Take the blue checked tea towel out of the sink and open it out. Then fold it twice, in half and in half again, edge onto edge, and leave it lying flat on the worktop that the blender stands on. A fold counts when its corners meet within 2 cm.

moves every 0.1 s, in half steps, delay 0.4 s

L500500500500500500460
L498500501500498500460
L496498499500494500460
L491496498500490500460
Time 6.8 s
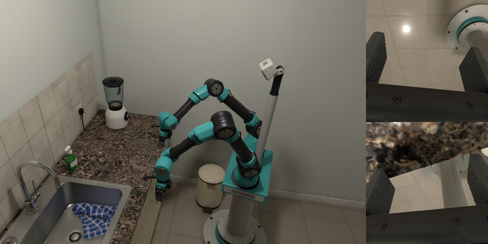C533 R483808645500600500535500594094 L486801520500600500534500594094

L489494499500486500500
L483492499500480500500
L478490496500474500500
L476490497500470500500
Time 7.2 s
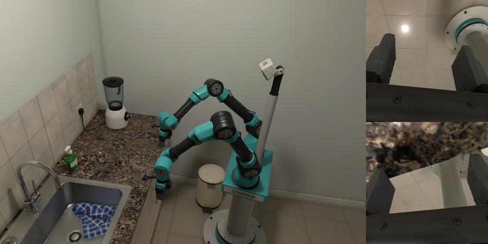C533 R483808645500600500535500594094 L485801520500600500531500595068

L474486495500466500500
L469486494500464500500
L469486494500462500500
L470486496500462500500
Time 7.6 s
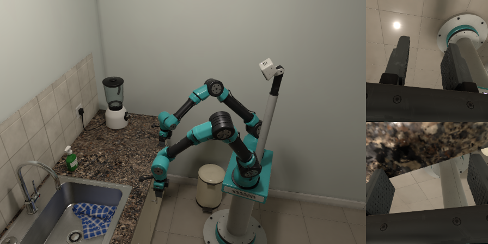C533 R483808645500600500535500594094 L481799519500600500515500599042

L472486496500464500500
L469486494500464500500
L471486494500464500500
L470486496500462500500
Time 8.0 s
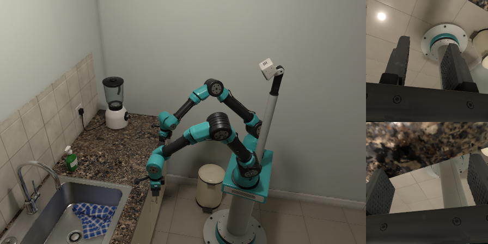C533 R483808645500600500535500594094 L475796519500600500488500599042

L470486496500462500500
L470486496500464500500
L472486496500464500500
L472488496500464500500
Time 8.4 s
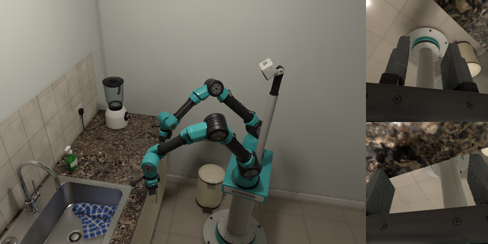C533 R483808645500600500535500594094 L469793517500600500461500592042

L469486494500464500500
L469486494500464500500
L470490496500464500500
L470492496502464499500
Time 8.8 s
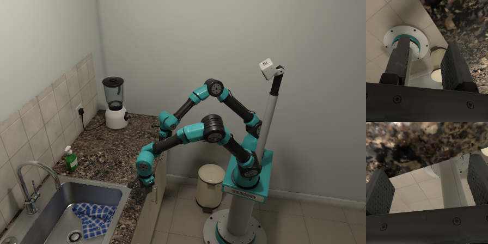C533 R483808645500600500535500594094 L462790517500600500437500577042

L467494495502464501500
L467498493502464501500
L467500495504464501500
L467502493506464500500
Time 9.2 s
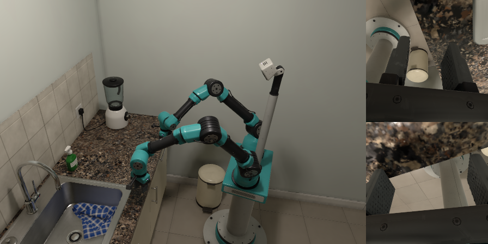C533 R483808645500600500535500594094 L456787516500600501418500557042

L465506494506466500500
L465508494507464502500
L465506494507464502500
L464506492507464502500
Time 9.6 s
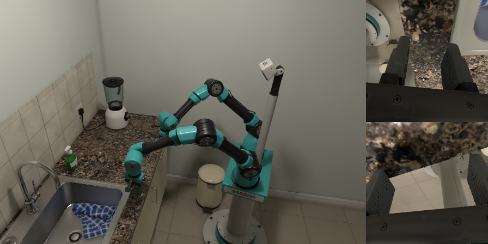C533 R483808645500600500535500594094 L448786515499600504405498533042

L462508492506464500500
L465506494506464500500
L465506494507464502500
L463506494507464502500
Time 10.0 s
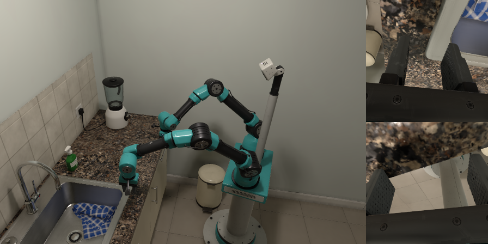C533 R483808645500600500535500594094 L440787513497600508400496506042

L463506494507466502500
L465506494507466502500
L464508492507464502500
L464506492507464502500
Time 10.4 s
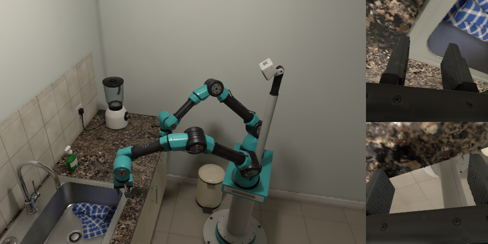C533 R483808645500600500535500594094 L433789512493599512403496478042

L462508492507464502500
L462512492507464502500
L462516492507464502500
L462520492507464504500
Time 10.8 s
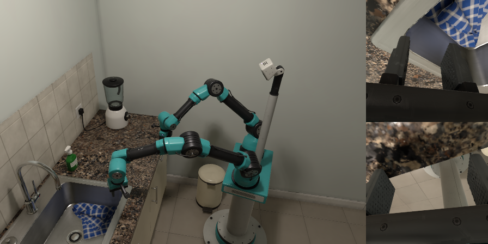C533 R483808645500600500535500594094 L425790510489598515412497453042

L463524494506466507500
L460530493504464507500
L460536493505464509500
L460540491505464509500
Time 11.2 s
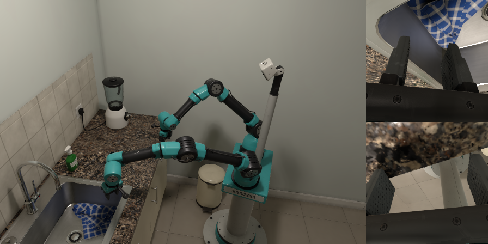C533 R483808645500600500535500594094 L416793509483597517428499431042

L462540490503464510500
L462544490503466510500
L462542490503468510500
L464548492503470510500
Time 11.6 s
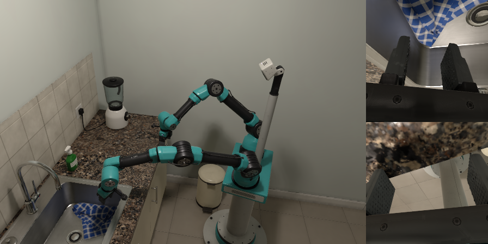C533 R483808645500600500535500594094 L408800507473595515449499414042

L469550493502472508500
L472554491502476506500
L476560495502480506500
L480560495502484506500
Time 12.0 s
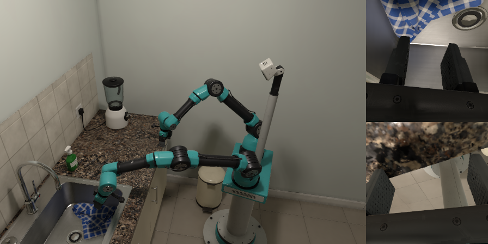C533 R483808645500600500535500594094 L399809505464593509473499404042

L482554495499488504500
L486550496499490504500
L489542497501492502500
L493530496501494502500
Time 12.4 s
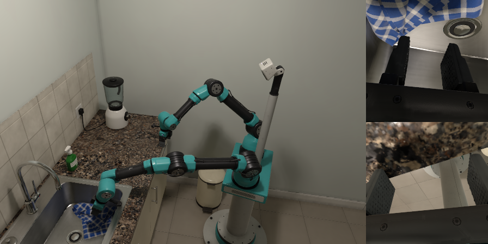C533 R483808645500600500535500594094 L394821504459591505489500401042

L496522499
L498510499
L498506501
hold
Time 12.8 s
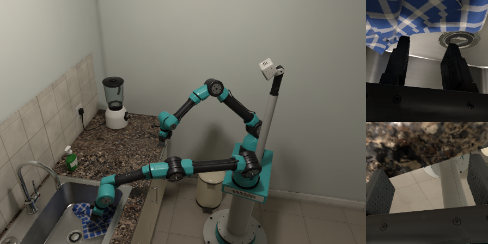C533 R483808645500600500535500594094 L391831503457590502496500400042

hold
hold
L500506500
L498514501501498502500
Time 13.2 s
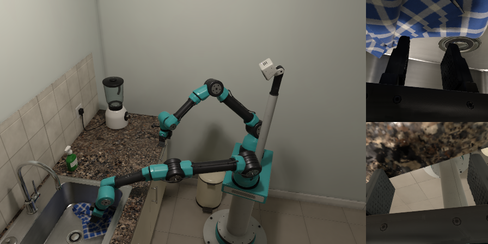C533 R483808645500600500535500594094 L390833503457590502497500400042

L498528501499498502500
L499534502499500502500
L499538502501500502500
L498532501
L498524501
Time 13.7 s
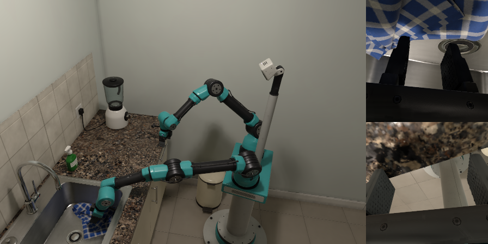C533 R483808645500600500535500594094 L390835503456590501498500400042

L498512501
L500506500
hold
hold
